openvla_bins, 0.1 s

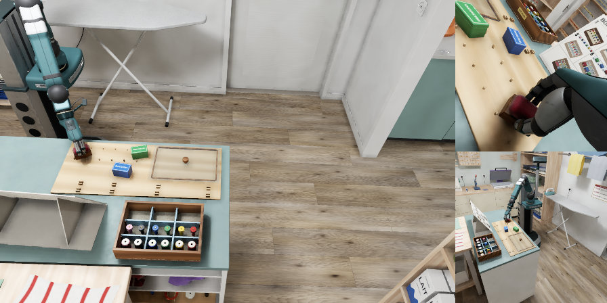R -613 -15 1446, -5 69 72, 44 66 -60, 39, tips 15 19 125, 21 72 126, 4 73 125. Base. Camera 1133, 6 -68 -73

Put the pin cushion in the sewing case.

128 128 128 128 128 128 80 128 130 128 128 127 128 128 127 128 128 128 128
